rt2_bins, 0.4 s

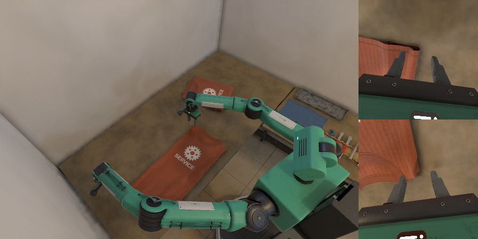R 737 53 72, -8 -2 -100, 98 21 -8, 49. L 592 677 71, -11 -2 -99, 97 20 -11, 50. Base. Camera 10 610 1242, 53 -33 -78, -56 -83 -3

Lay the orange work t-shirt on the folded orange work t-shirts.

0 116 134 156 128 121 103 132 127 118 156 127 119 104 131 128 128 128
